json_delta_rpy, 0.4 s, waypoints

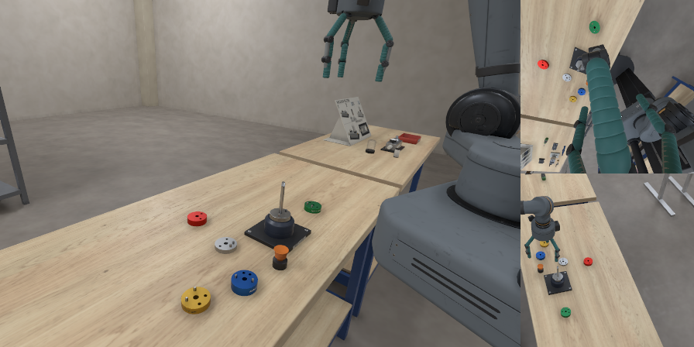R 457 -49 1295, 0 0 -100, 0 -100 0, 128. Base. Camera -79 516 1323, 79 -49 -36, -50 -86 7

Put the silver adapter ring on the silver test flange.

{"arm": {"position": {"x": 0.5, "y": -0.7, "z": -99.4}}, "base": {"forward": 0.0, "left": -0.1, "turn_left": 0.0}}
